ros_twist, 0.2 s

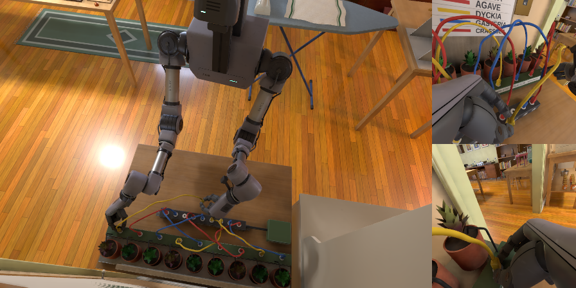R 738 -247 61, 62 31 -72, 33 -94 -12, 3, tips 16 34 124, 21 58 126, 5 45 63, -12 43 56, -28 41 51. L 564 68 148, -25 -65 -72, -97 13 21, 0, tips 14 -36 124, 21 -56 125, 5 -45 63, -12 -43 55, -28 -40 51. Base. Camera 838 156 1158, -47 -10 -87, -26 96 3

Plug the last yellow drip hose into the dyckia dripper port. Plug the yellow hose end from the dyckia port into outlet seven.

right_twist: {linear: {x: -0.058, y: -0.019, z: 0.047}, angular: {x: 0.00, y: 0.00, z: 0.00}}
right_gripper: {position: 0.003}
right_thumb: {thumb_x: 0.000, thumb_y: -0.007, thumb_z: 0.000}
right_index: {index_x: 0.001, index_y: 0.006, index_z: -0.001}
right_middle: {middle_x: 0.000, middle_y: 0.000, middle_z: 0.000}
right_ring: {ring_x: 0.000, ring_y: 0.000, ring_z: 0.000}
right_little: {little_x: 0.000, little_y: 0.000, little_z: 0.000}
left_twist: {linear: {x: 0.000, y: 0.000, z: 0.000}, angular: {x: 0.00, y: 0.00, z: 0.00}}
left_gripper: {position: 0.000}
left_thumb: {thumb_x: 0.000, thumb_y: 0.000, thumb_z: 0.000}
left_index: {index_x: 0.000, index_y: 0.000, index_z: 0.000}
left_middle: {middle_x: 0.000, middle_y: 0.000, middle_z: 0.000}
left_ring: {ring_x: 0.000, ring_y: 0.000, ring_z: 0.000}
left_little: {little_x: 0.000, little_y: 0.000, little_z: 0.000}
cmd_vel: {linear: {x: 0.000, y: 0.000}, angular: {z: 0.00}}
